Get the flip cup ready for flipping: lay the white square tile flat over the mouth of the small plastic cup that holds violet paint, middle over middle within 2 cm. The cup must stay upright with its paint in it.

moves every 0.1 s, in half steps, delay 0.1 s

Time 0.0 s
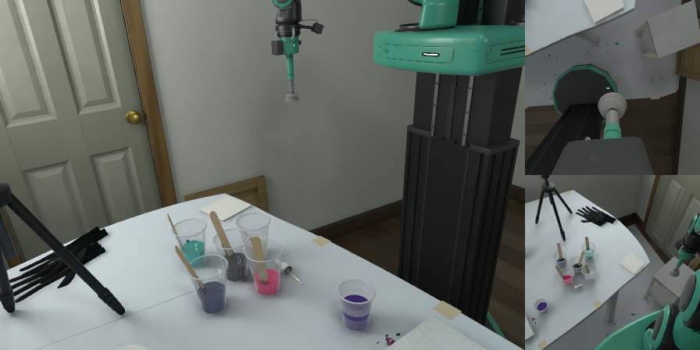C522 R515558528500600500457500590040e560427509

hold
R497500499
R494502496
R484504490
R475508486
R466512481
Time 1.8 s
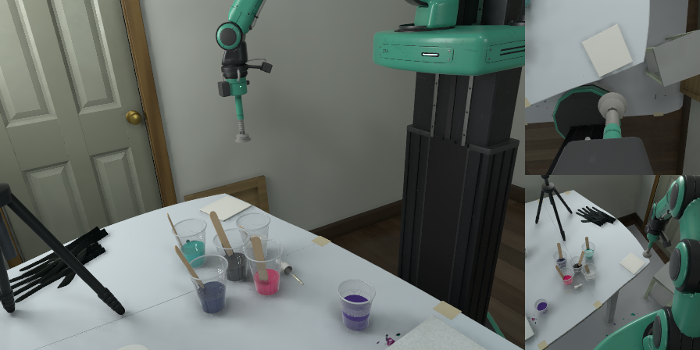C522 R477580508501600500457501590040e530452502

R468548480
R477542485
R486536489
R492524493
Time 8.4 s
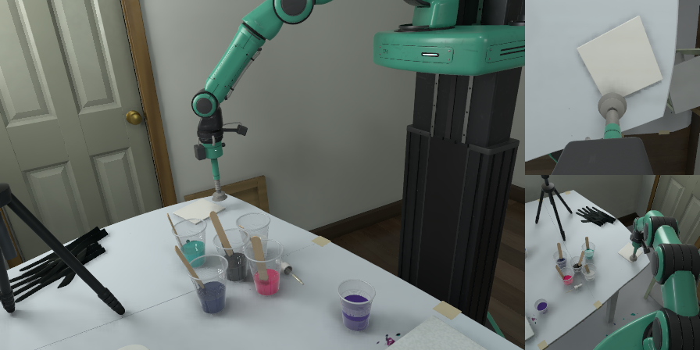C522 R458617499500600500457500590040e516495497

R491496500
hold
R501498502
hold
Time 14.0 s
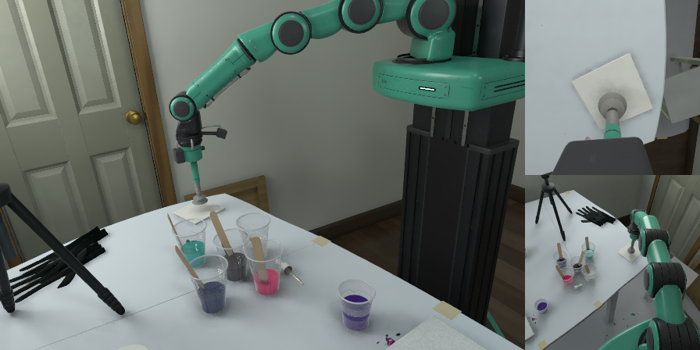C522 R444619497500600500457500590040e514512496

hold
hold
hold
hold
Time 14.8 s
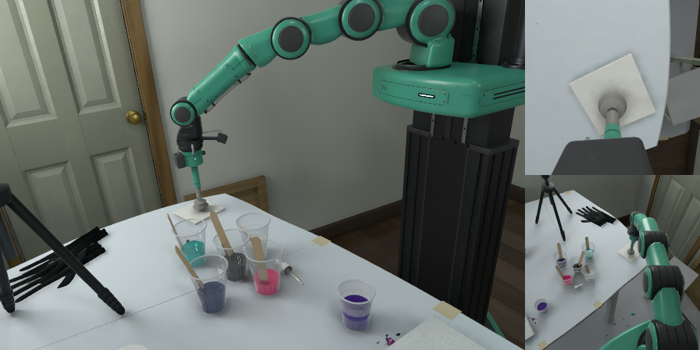C522 R445622497500600500457500590040e514514496

R501516502
R503518501
R501516502
R501512502
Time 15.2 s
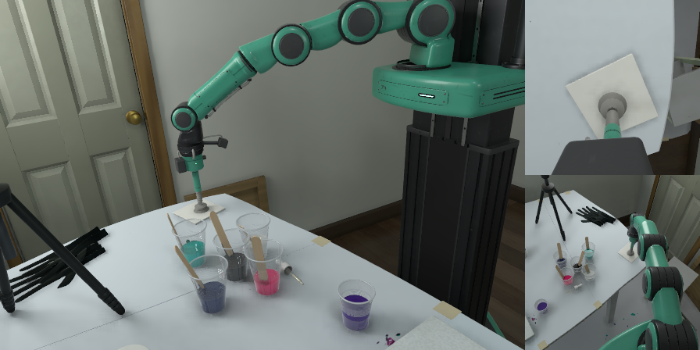C522 R445625497500600500457500590040e514517496

R503510501
hold
R502502499
hold
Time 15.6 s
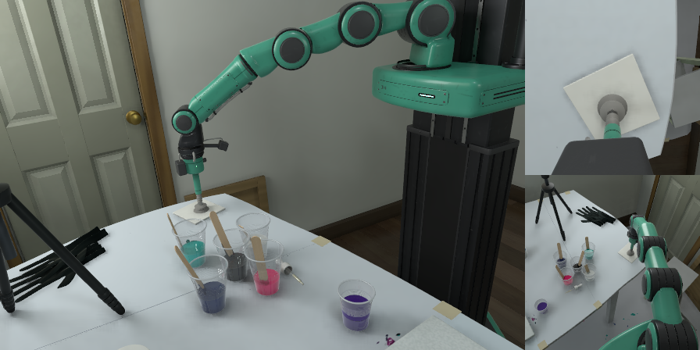C522 R444627497500600500457500590040e514520496

hold
R503500501500500500461
hold
hold
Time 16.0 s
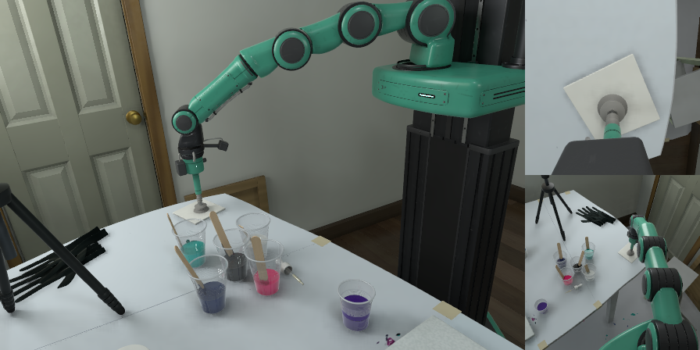C522 R444627497500600500457500590040e514520496

hold
R500500500
hold
hold
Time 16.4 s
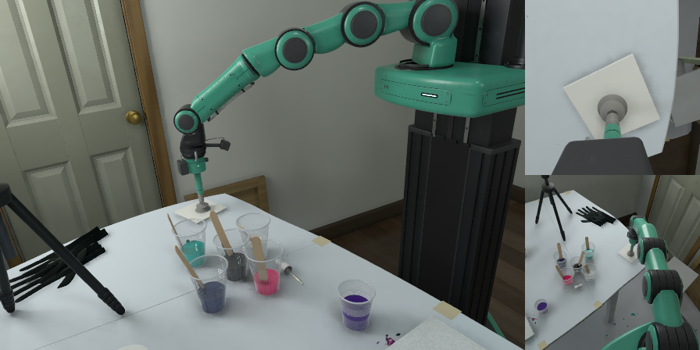C522 R446626497500600500457500590000e514520496

hold
hold
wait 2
R496496500
R496490500
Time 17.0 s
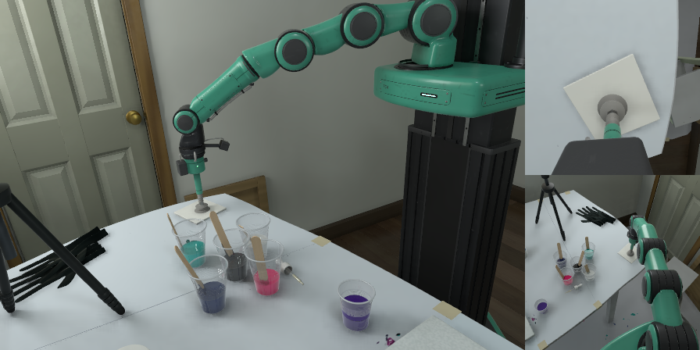C522 R445627497500600500457500590000e514521496

R498480501
R503474501
R506464499
R513458496
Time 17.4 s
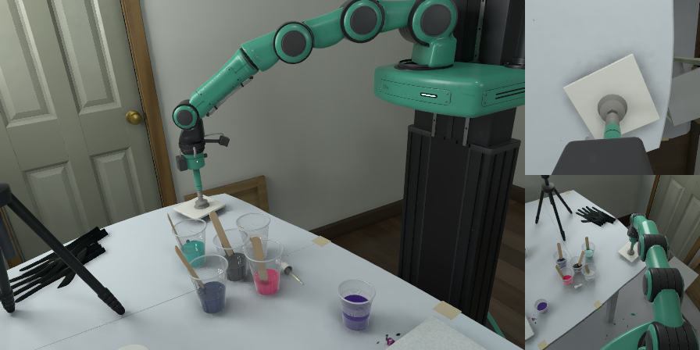C522 R446622497500600500457500590000e514515496

R521452492
R527450491
R530448489
R534446487
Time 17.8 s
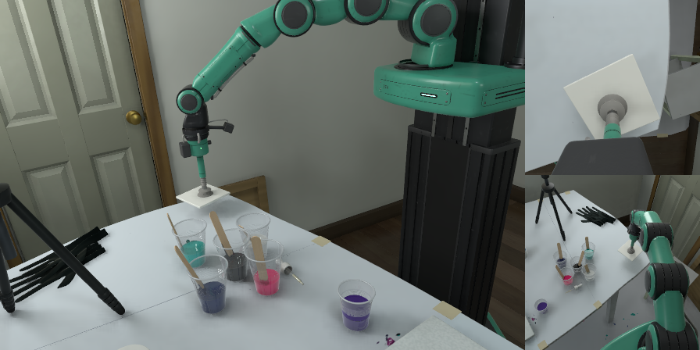C522 R450612495500600500457500591000e515499495

R538450487
R542452486
R544456485
R540458482
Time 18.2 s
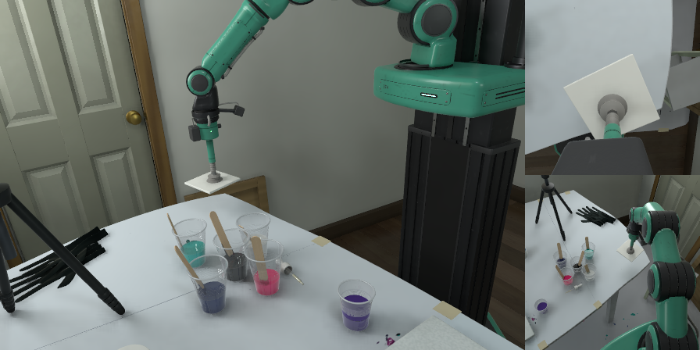C522 R459601492499600500457500590000e520483493

R536464482
R533472481
R526478485
R521484489
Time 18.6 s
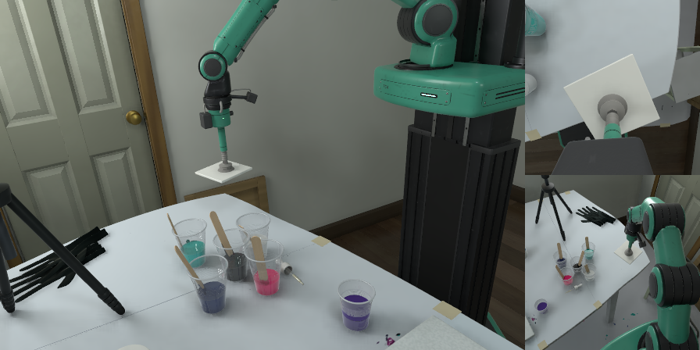C522 R468593488500600500457500590000e526472491

R514488493
R506492495
hold
hold
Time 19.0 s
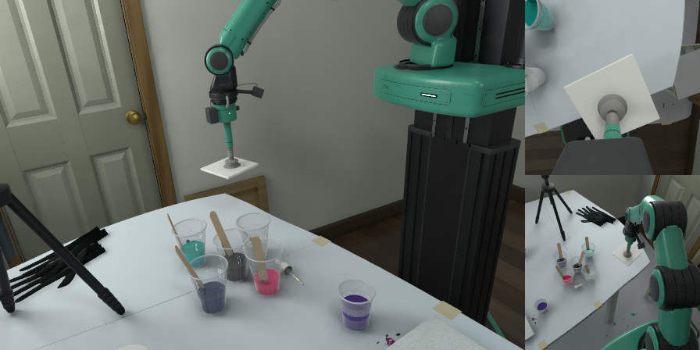C522 R472590486500600500457500590000e529468490

hold
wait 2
R494502501
R492502502
R494502501
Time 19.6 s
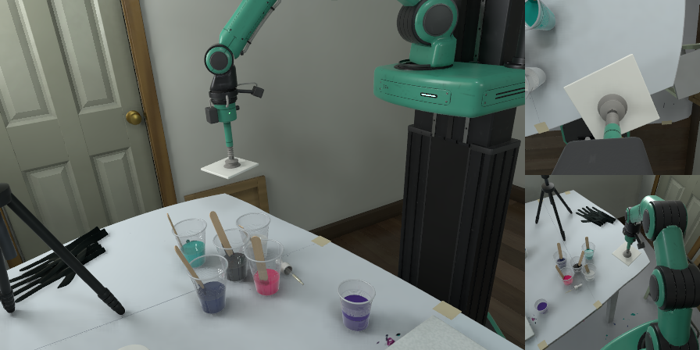C522 R471590486500600500457500590000e529468490

hold
hold
R502498499
R505496497
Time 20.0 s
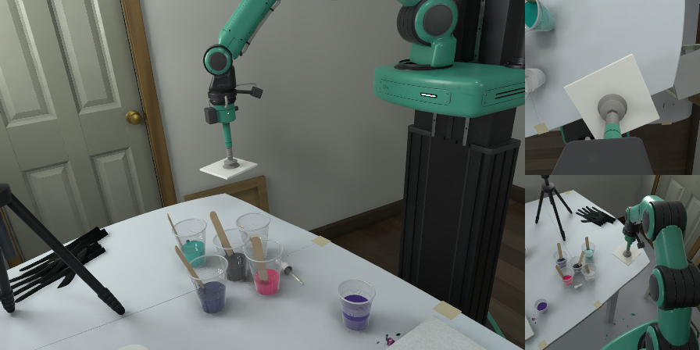C522 R471590486500600500457500590000e529469490

R512490492
R521486487
R529484481
R534482474
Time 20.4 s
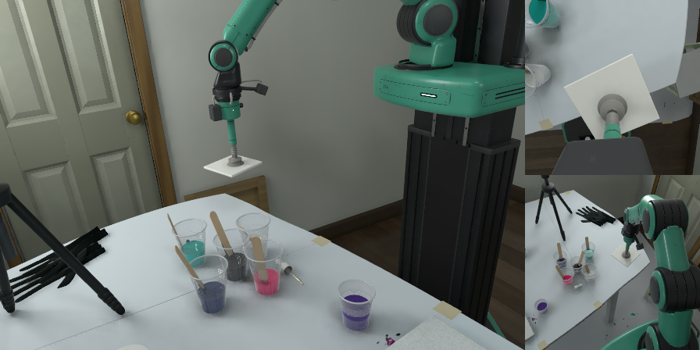C522 R475588483500600500458500591000e531466489

R539480467
R544480462
R546480454
R551482445
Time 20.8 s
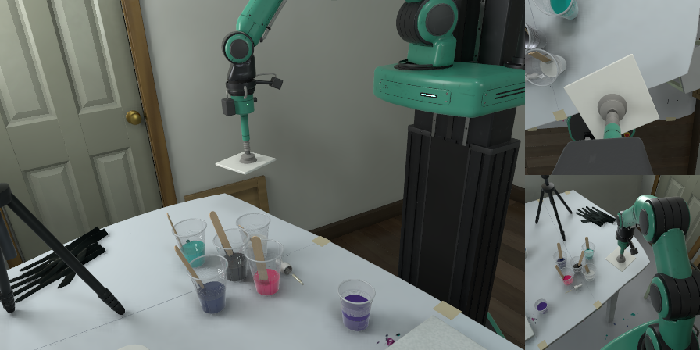C522 R484583476500600500457500590000e537459486

R554484439
R554486435
R554490430
R554496426
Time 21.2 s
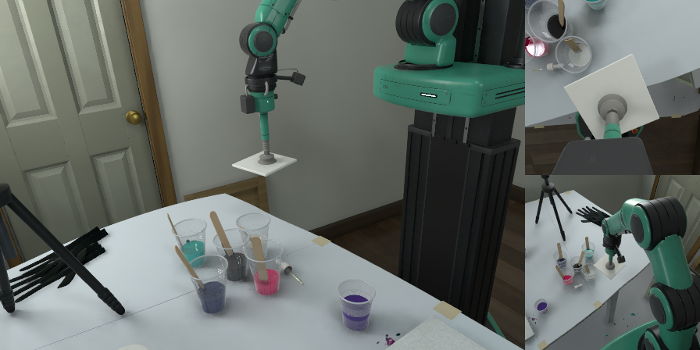C522 R496580461500600500457499590000e546453479

R552498425
R547498425
R545500424
R538504425
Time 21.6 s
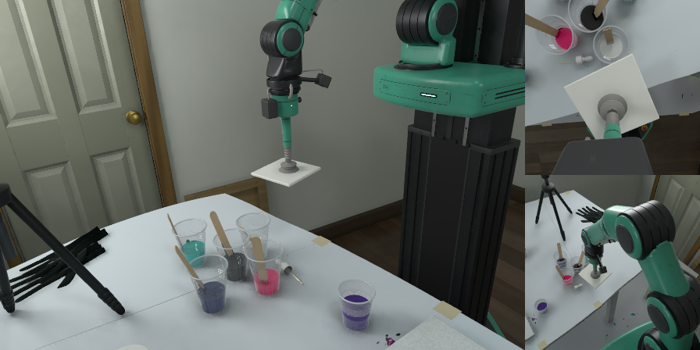C522 R508579444500600501457499591000e552452472

R535508427
R534512429
R530514431
R527514437
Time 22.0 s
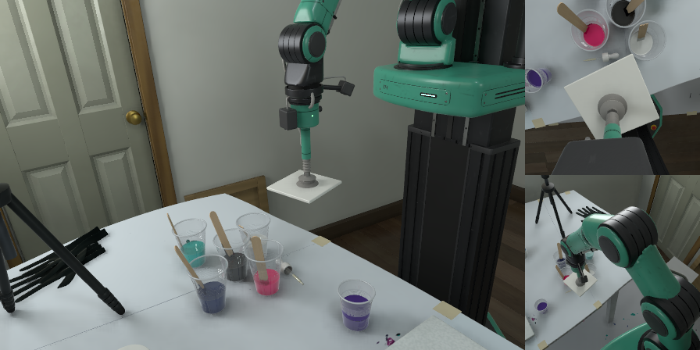C522 R516581428500600501457499590000e555453463

R521512445
R517510453
R512510461
R509508469
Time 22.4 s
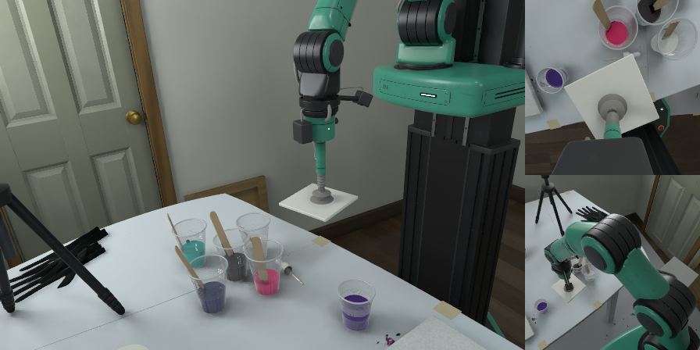C522 R521584417500600500457500591000e556457456

R505508479
R501504488
R500502496
hold
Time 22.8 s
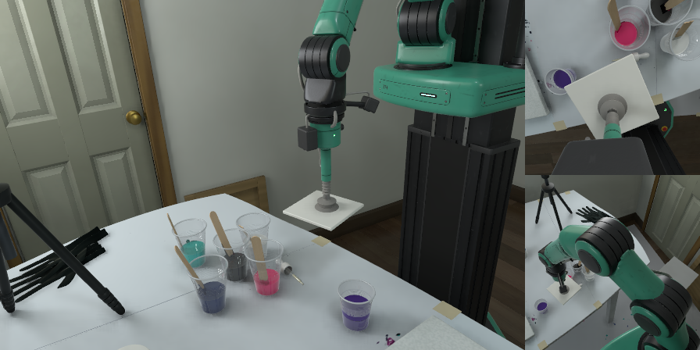C522 R522585412500600500457500591000e556459453

R498500501
hold
R497500499
R499500494
R501502488
R504502478
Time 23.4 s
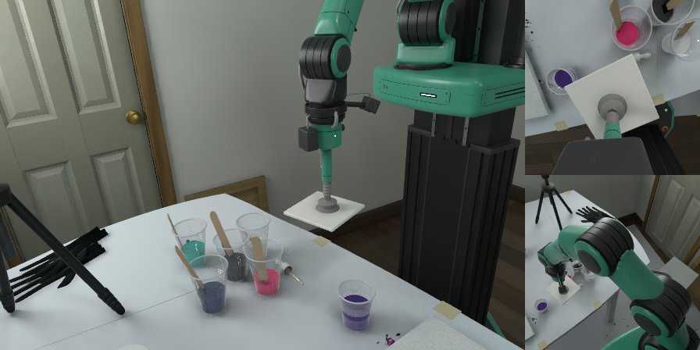C522 R522586412500600500457500590000e556459453

R508504467
R514506457
R517510453
R518512446
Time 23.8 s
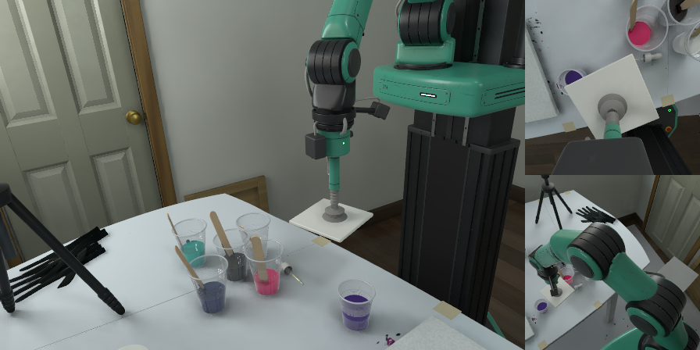C522 R525587404500600500457500590000e557462449

R516518443
R516522443
R515524445
R512530453
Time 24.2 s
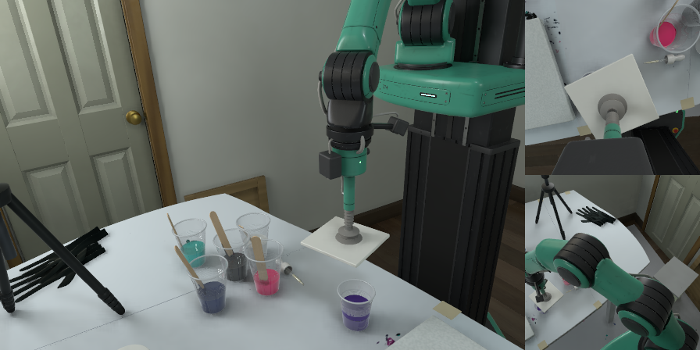C522 R529591392500600500457500591000e558468442

R510534462
R507534474
R503532483
R500526491
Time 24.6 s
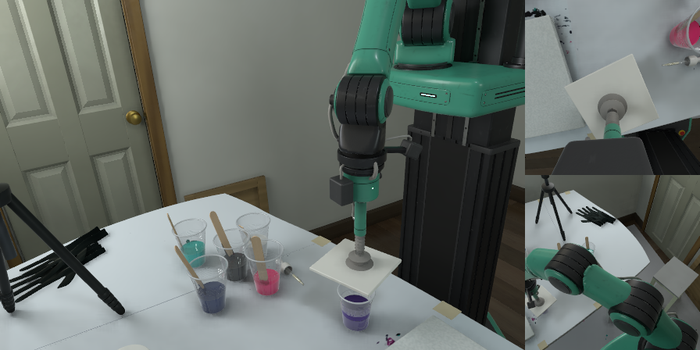C522 R531598384500600500457500590000e559476436

R498516496
R497506499
hold
hold
hold
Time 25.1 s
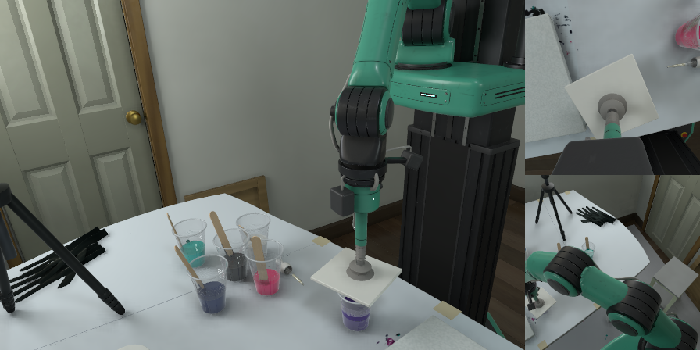C522 R531601384500600500457500590000e558479434

hold
R499500498
hold
R499500498
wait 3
R497502499
R497506499
R497510499
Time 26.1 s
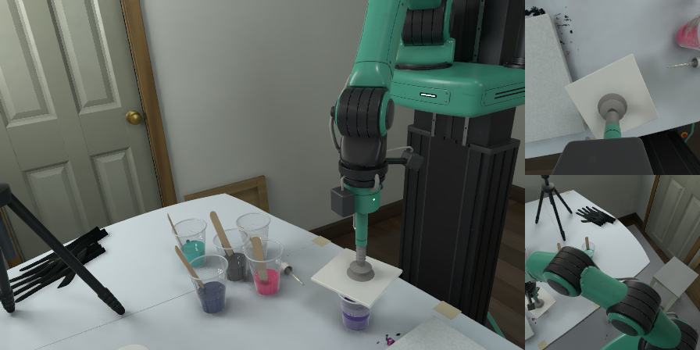C522 R531601383500600500457500590000e558479434

R499512498
R500514500
R497514499
R497514499
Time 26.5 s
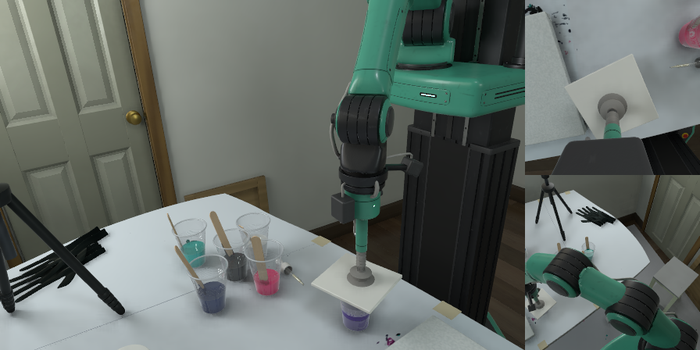C522 R531604383500600500457500590000e558481433

R497514499
R497514499
R497512499
R499508498
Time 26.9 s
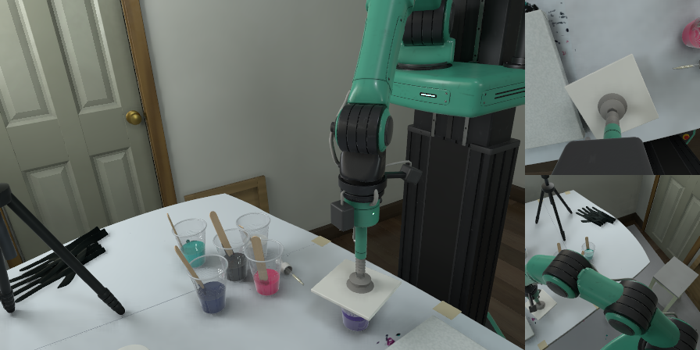C522 R531607383500600500457500590000e558483433

R499506498
R498504501
R498504501
hold
hold
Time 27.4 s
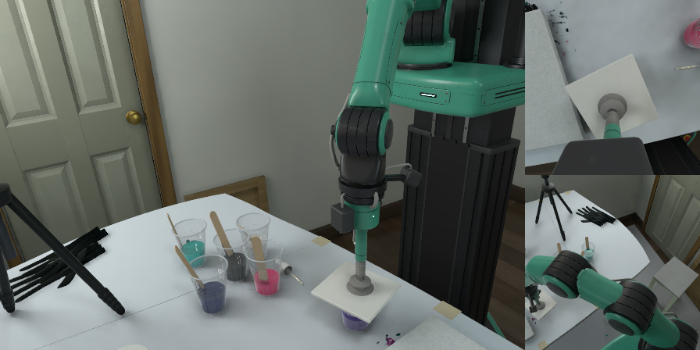C522 R531608383500600500457500590000e557484432

hold
R498506501
R498508501
R500510500
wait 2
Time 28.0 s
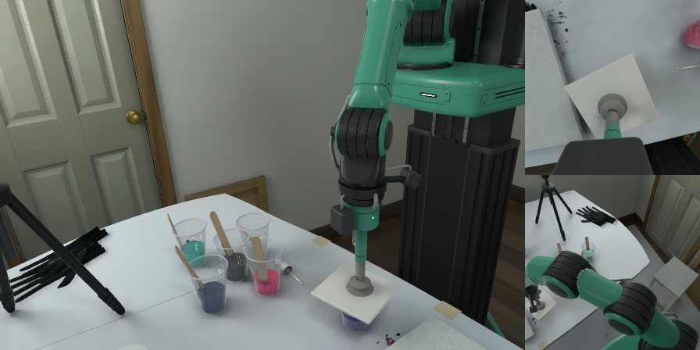C522 R531609383500600500457500590000e557485432

hold
hold
R498506501500500500530
hold
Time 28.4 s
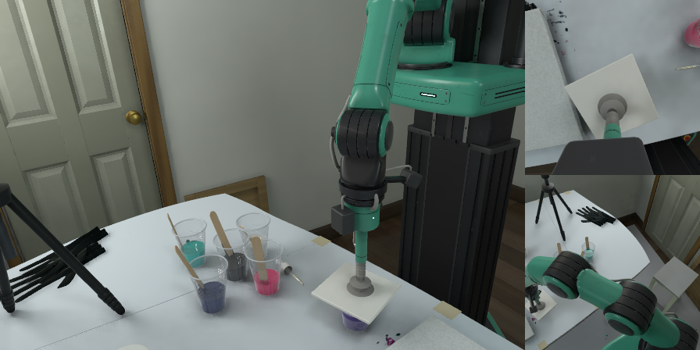C522 R531609383500600500457500590000e557485432

hold
hold
hold
hold
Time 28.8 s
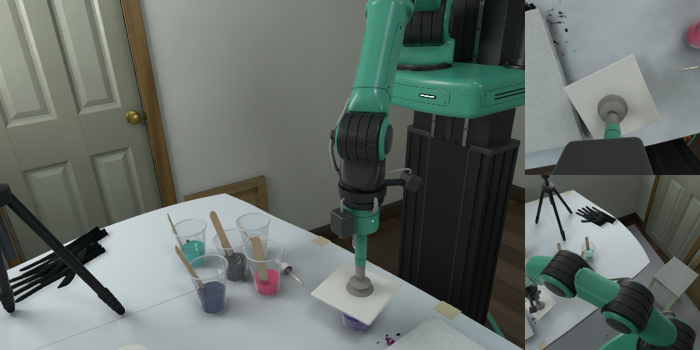C522 R531610383500600500457500590040e558484432

R500500500
hold
hold
R499500503
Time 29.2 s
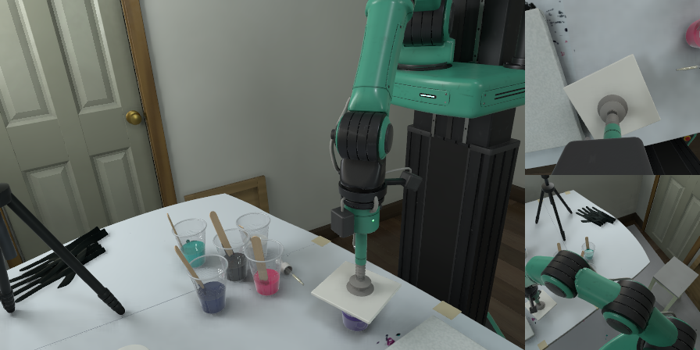C522 R531610383500600500457500590040e558484432

hold
R501496502
R500490500
R500480500
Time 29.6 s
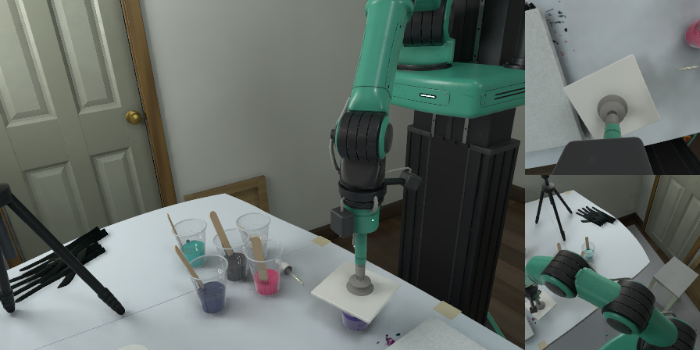C522 R531609383500600500457500590040e558484432

R500470500
R499462503
R500454504
R498446505
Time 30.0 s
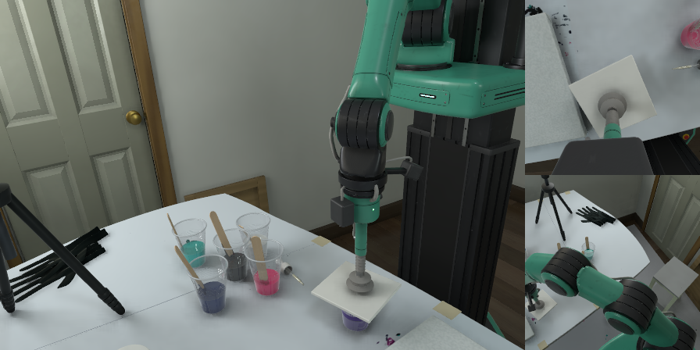C522 R531604383500600500457500590040e558480434

R500442509
R501440515
R503440519
R504444530
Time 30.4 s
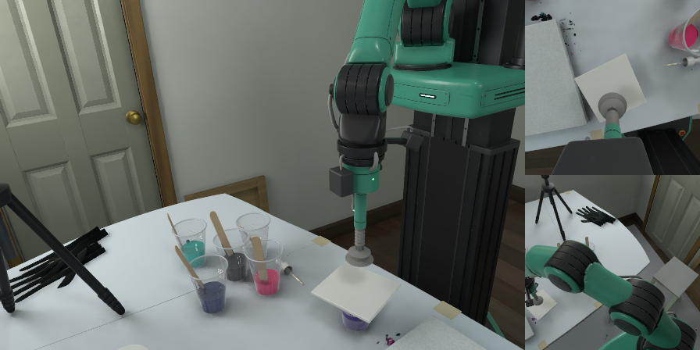C522 R530592384500600499457501590040e560471438

R504448538
R505456545
R506464548
R506470548
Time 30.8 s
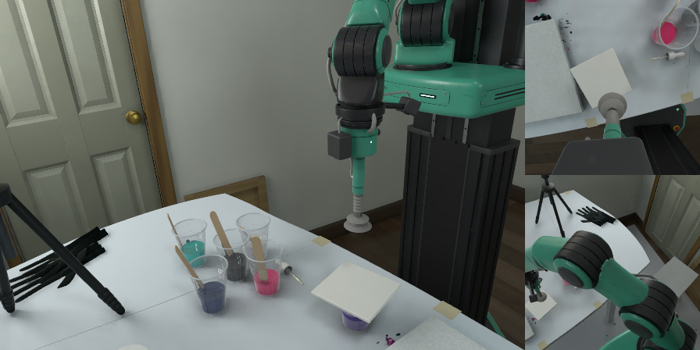C522 R531581392500600499457501590040e562461445

R506476544
R506482535
R505486529
R504490521
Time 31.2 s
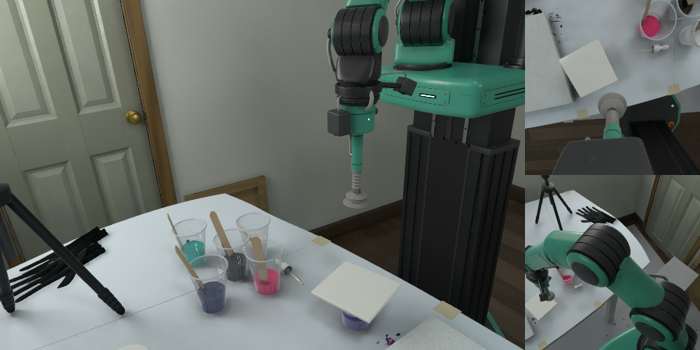C522 R533576401500600499457501590040e565455452

R503494514
hold
R500498504
hold
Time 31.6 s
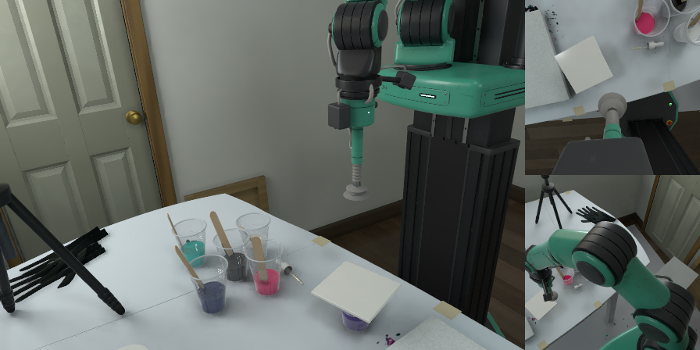C522 R533574403500600500457500590040e565453454

hold
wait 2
R502498504
R503496505
hold
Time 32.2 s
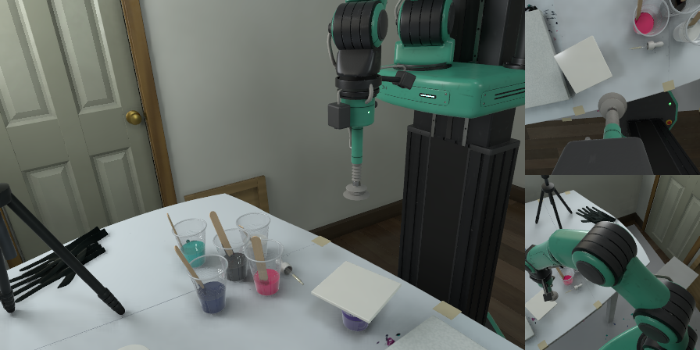C522 R533574404500600500457500590040e565453454

hold
hold
hold
hold
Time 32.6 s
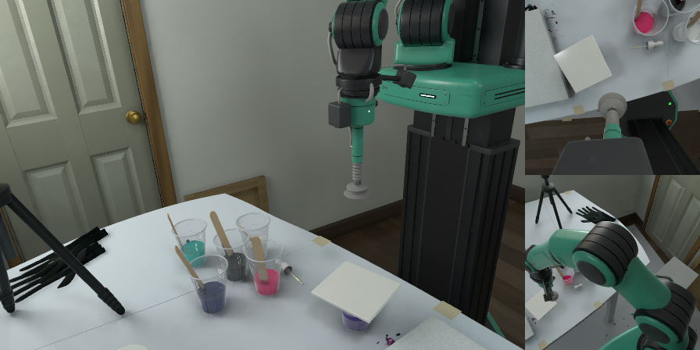C522 R534574404500600500457500590040e566452454

hold
hold
hold
hold
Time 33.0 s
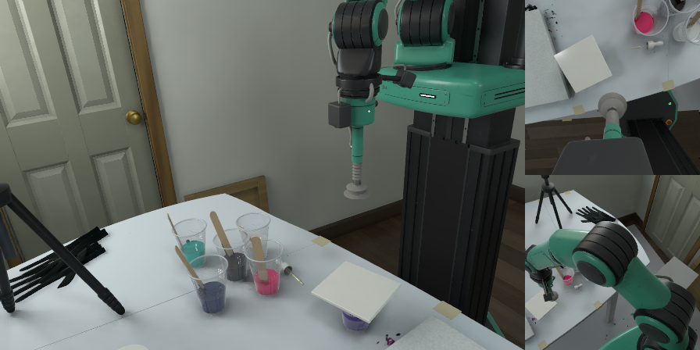C522 R534574404500600500457500590040e566453454

done
